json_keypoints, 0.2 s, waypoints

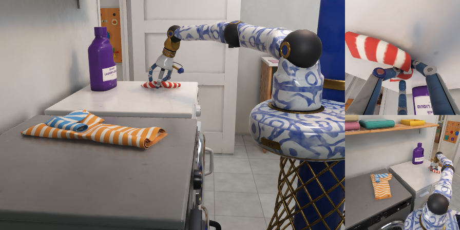R 20 -742 875, 12 -38 -92, 96 -19 20, 29, tips 0 -3 144, 18 9 149, -39 22 147. Camera 962 535 1181, -60 -75 -28, -78 63 -1
{"arm": {"points": [6.2, -696.8, 985.6, -3.3, -737.3, 870.3, 44.1, -746.8, 880.3], "thumb": [0.0, -3.4, 144.0], "index": [18.0, 8.7, 148.8], "middle": [-38.6, 22.2, 146.9]}}

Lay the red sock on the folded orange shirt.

{"arm": {"points": [15.1, -689.1, 1025.2, 12.3, -730.1, 911.2, 45.3, -736.8, 917.9], "thumb": [0.0, -1.0, 142.8], "index": [3.1, 1.9, 142.7], "middle": [-38.5, 22.8, 146.9]}}
